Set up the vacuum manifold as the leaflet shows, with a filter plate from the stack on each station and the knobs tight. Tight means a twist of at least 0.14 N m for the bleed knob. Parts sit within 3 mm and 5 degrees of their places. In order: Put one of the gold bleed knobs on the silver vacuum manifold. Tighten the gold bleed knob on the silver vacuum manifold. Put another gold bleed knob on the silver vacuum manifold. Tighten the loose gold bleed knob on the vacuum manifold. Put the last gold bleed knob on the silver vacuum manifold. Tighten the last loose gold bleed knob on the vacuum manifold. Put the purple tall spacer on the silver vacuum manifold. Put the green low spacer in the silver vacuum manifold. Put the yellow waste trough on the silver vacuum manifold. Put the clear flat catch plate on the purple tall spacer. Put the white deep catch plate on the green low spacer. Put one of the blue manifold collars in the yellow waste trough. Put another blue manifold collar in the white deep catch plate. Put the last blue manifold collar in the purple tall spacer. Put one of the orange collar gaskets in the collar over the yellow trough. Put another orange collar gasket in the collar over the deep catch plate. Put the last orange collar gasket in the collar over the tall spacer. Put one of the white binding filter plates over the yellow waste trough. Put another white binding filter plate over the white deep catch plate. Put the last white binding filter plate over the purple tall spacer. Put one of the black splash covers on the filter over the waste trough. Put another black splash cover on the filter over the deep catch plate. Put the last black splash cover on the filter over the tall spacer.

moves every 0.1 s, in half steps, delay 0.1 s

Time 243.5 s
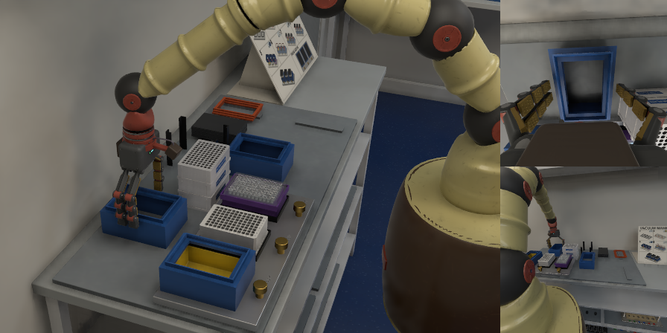C532 R447705533500600500531500595130e537578530

hold
hold
hold
hold
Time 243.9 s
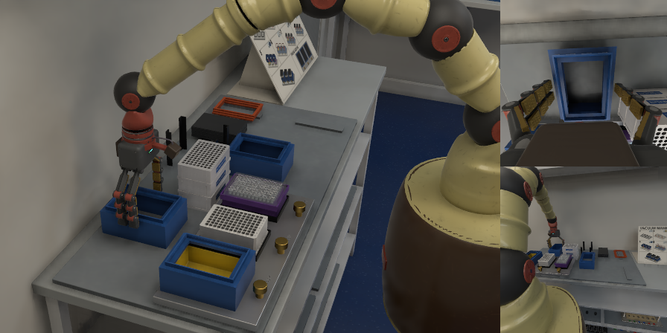C532 R447705533501600500531500595118e537578530

hold
hold
hold
R502496501499500502492
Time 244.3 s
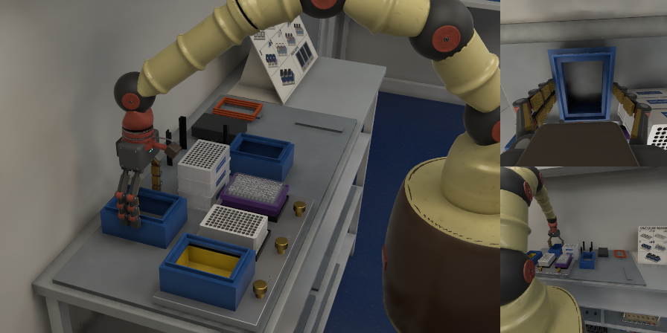C532 R447705533501600500531500595112e537578530

R502488501
R502480501
R502468501
R503464502
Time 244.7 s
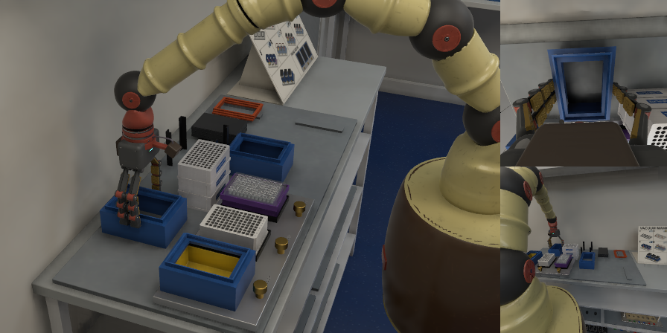C532 R447704533500600499531501595112e538577530

R503468502
R502476504
hold
hold
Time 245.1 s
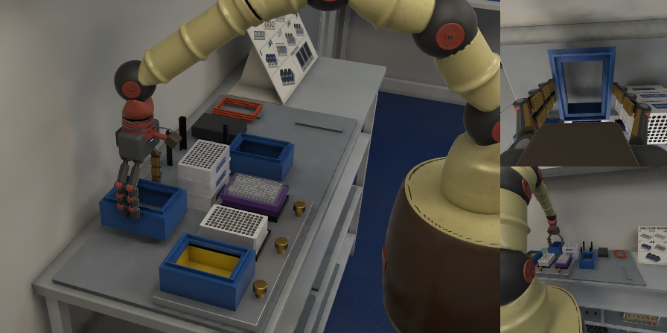C532 R447699533500600499531501595112e539575530

hold
hold
hold
R510480499
R518466497
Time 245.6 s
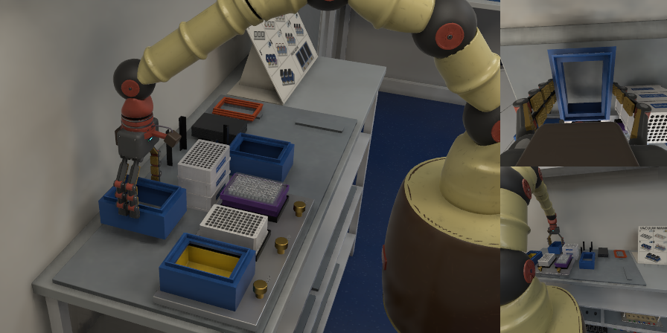C532 R447699533500600499531501595112e540574530

R532438493
R547424488501500498500
R562422486
R577440481
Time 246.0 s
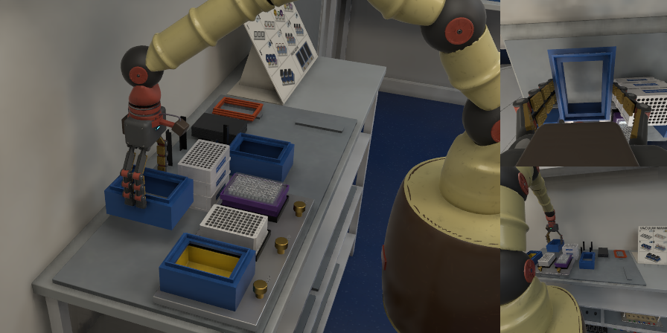C532 R454687531500600500531500595112e549563529

R590468474
R600488469
R607502466
R606500468
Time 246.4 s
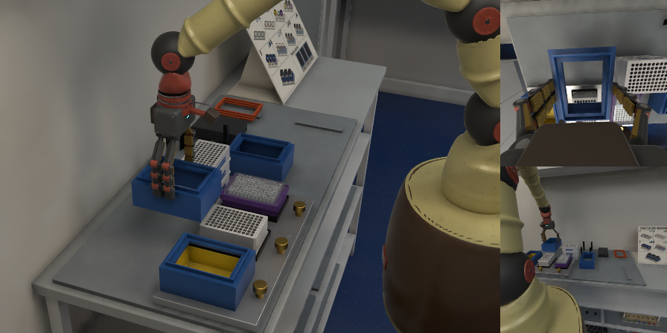C532 R472682525499600500531500595112e563552526

R597500470
R587498475
R570496481
R553496485
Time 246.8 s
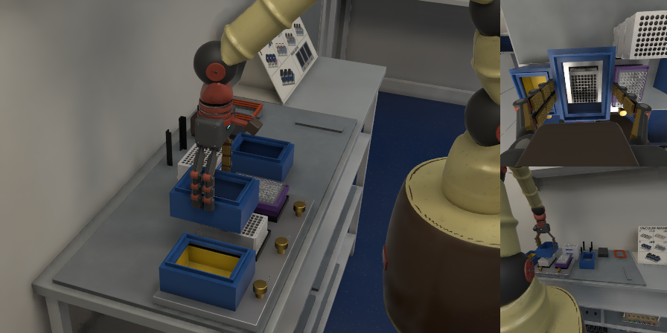C532 R491683519500600500531500595112e575546523

R535500488
R521506492
R511508497
R504506500
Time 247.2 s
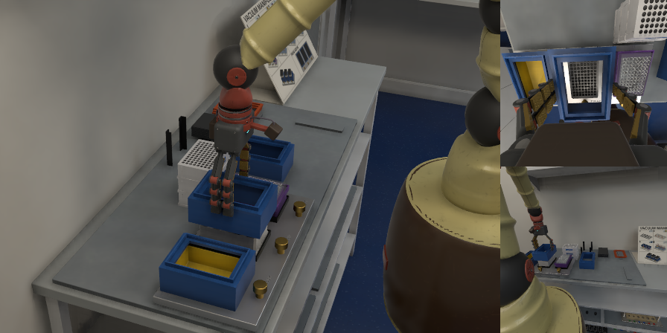C532 R497684516500600500531500595112e577545523

R503502502
hold
hold
hold
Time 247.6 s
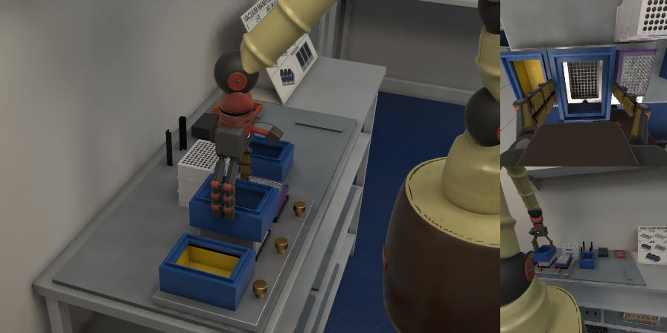C532 R497685516501600500531500595112e576546523

hold
R501498503
R500502504
R501512505
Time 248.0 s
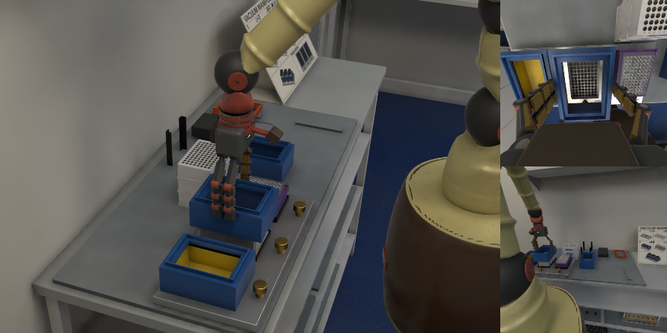C532 R497686516501600500531500595112e576546523

R502520504
R505526503
R504528500
R503528502
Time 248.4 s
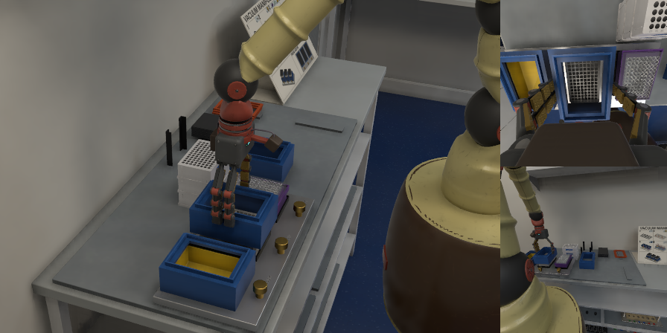C532 R497692517501600500531500595112e573548523

R503528502
R503522502
R503516502
R502510501
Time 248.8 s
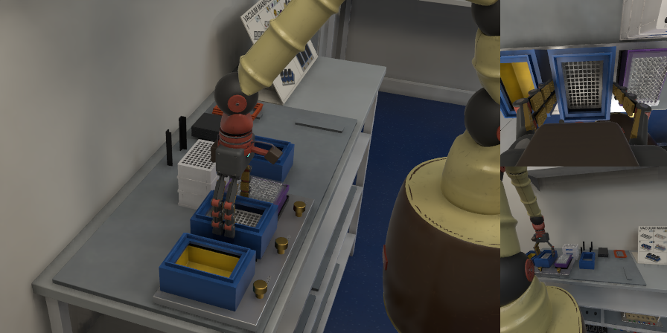C532 R497697517500600500531500595112e570551522

R503510502
R503510502
R502506501
hold
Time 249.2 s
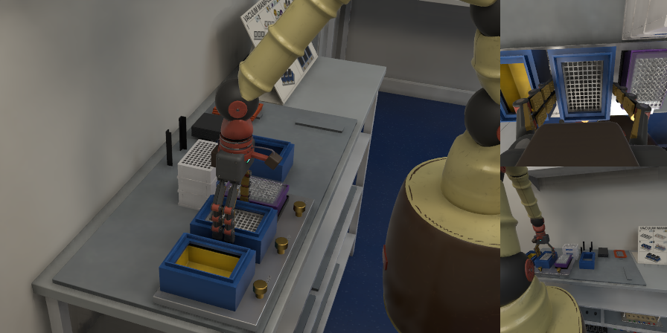C532 R497700517500600500531500595112e568552522

hold
R503496502
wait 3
R502498504500498500514
R503498502500498500509
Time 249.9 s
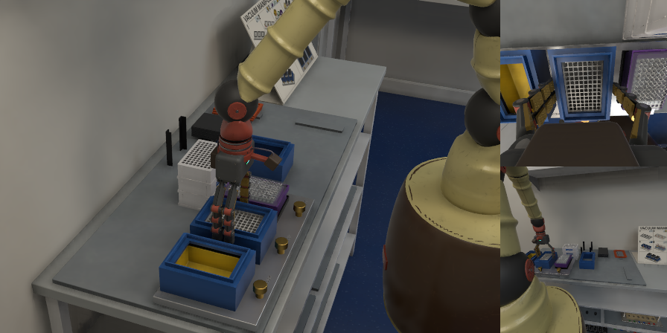C532 R497700517500600500530500595112e568552522

hold
R503498502500500500500
hold
hold
hold
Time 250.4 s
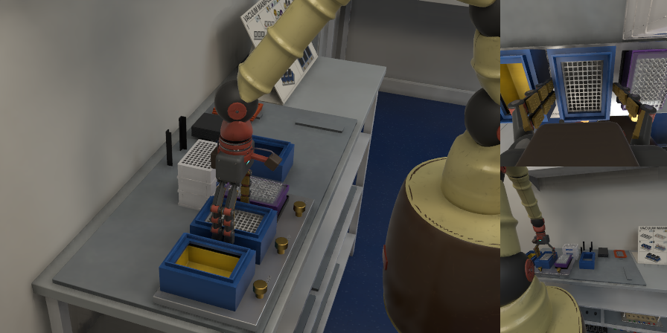C532 R497700517501600500531500595121e568552522

hold
R502484504
R501468505
R503446514
R504436524499500502509
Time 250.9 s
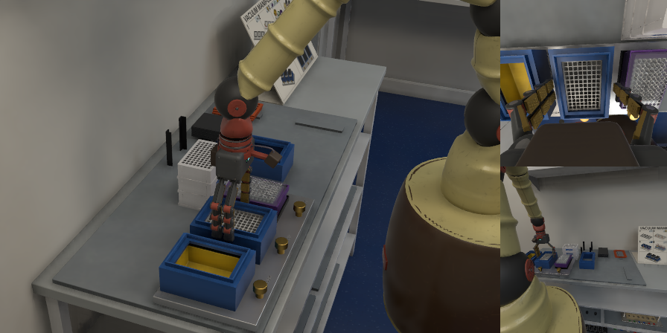C532 R497697517501600500530500595121e571550523

R507440539
R509458552
R513484568
R514502583
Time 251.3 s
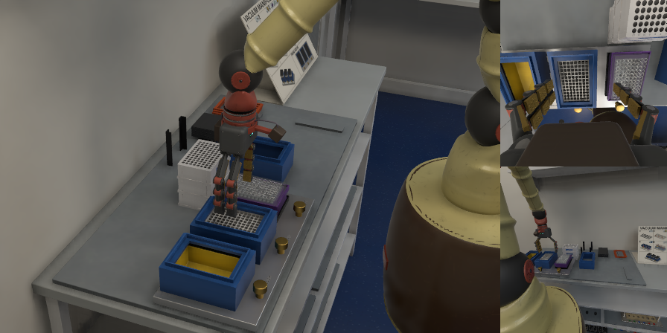C532 R499687525499600499530501595126e577546527

R520512596
R522512607
R522510611
R522510611
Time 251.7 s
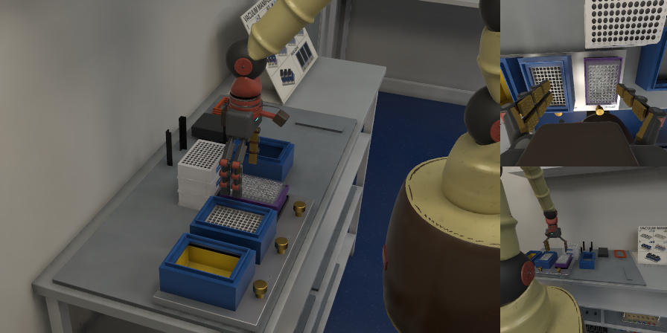C532 R502689545500600499530501595130e577546536

R518514611
R517516612503498499500
R517514612
R519512612
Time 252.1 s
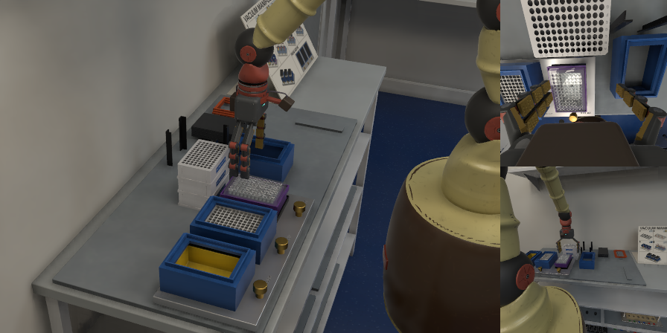C532 R506693567500600499529501596130e576549546

R520510603
R520510591
R517508577
R512506565
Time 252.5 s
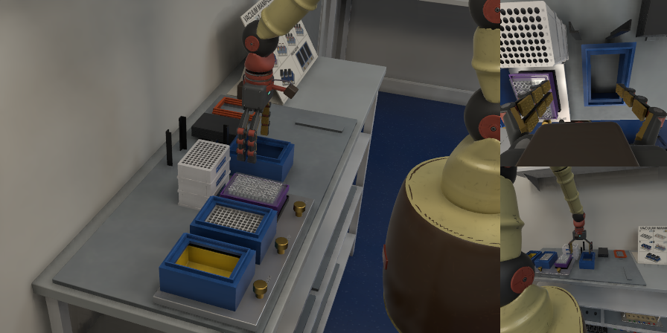C532 R510695588500600499529501596130e576552555

R509508547
R505508531
R504508516
R503506507
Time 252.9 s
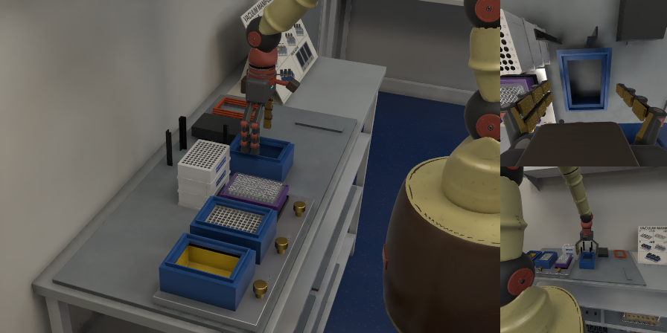C532 R511698597500600499529501596130e575554559

R502502501
hold
hold
hold
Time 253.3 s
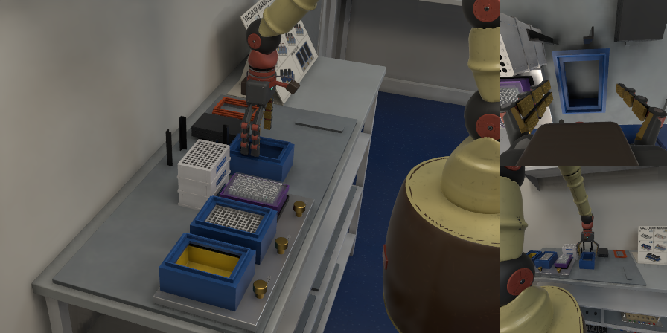C532 R511699598500600500529500596130e574554559

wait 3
R503496495
hold
hold
R502498497
hold
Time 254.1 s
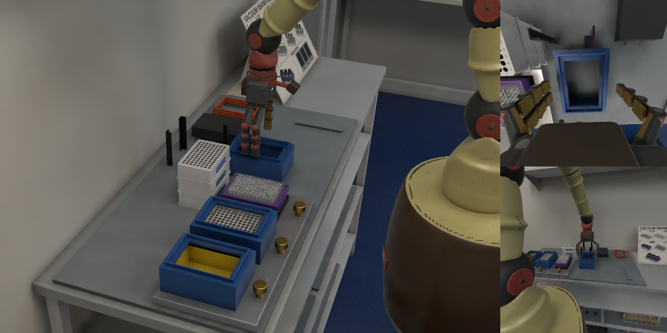C532 R511699597500600500529500596130e574554559

hold
R505508496
R506520494
R506528494
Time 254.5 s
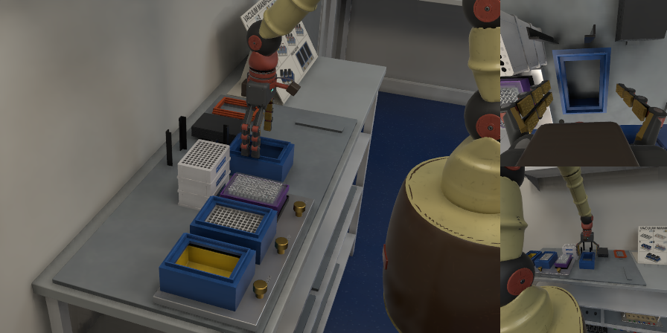C532 R512701597500600500529500596130e573555560

R502524497
R501518498
R501510498
hold
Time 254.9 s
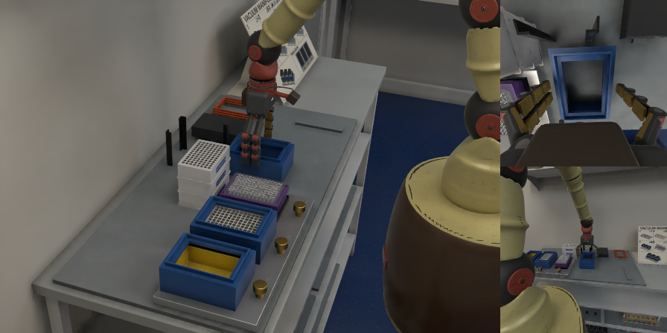C532 R511706597500600500529500596130e571557561

hold
R502496497500500500475
hold
hold
hold
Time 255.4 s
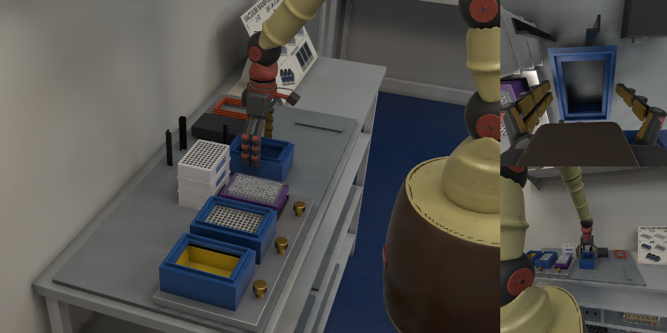C532 R511706596500600499529500596128e571557561

hold
hold
hold
hold
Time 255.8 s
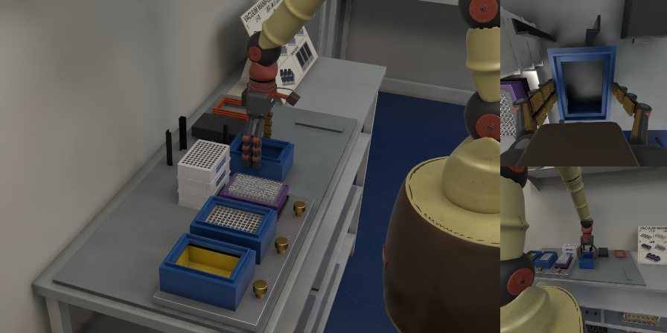C532 R511706596500600499529500596112e571557561

R503496499
R503488499
R501476498
R499454497
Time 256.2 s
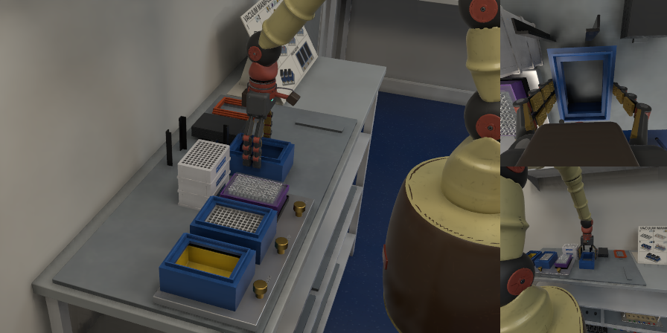C532 R512705597500600499529500596112e572556560

R500436496
R500412496
R500400496
R501412498
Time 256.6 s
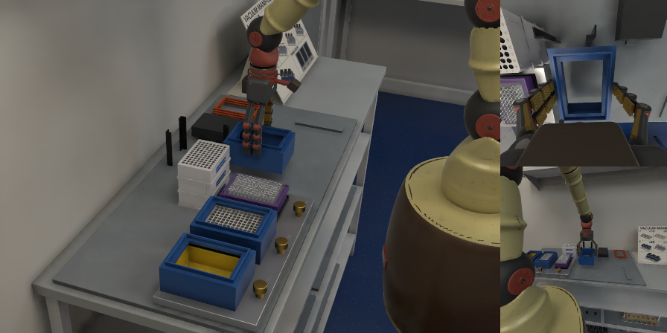C532 R511692596500600500529500596112e579549556

R503438499500500500500
R502462501
R500472500
hold
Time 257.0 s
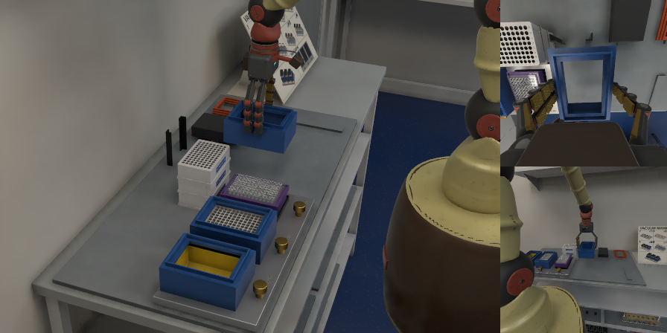C532 R512681596500600500529500596112e583546554

hold
hold
hold
R502486492
R502476485
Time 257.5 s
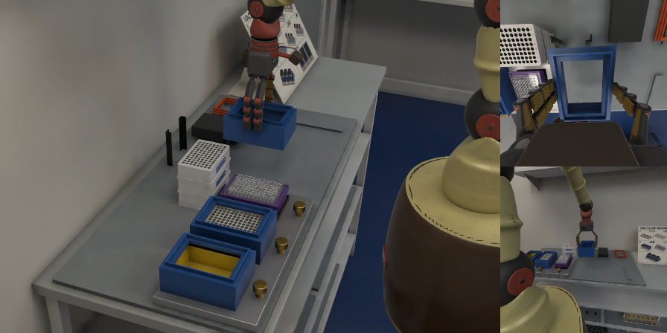C532 R511680596500600500529500596112e583546553

R500462472
R501456459
R499462443
R500474430
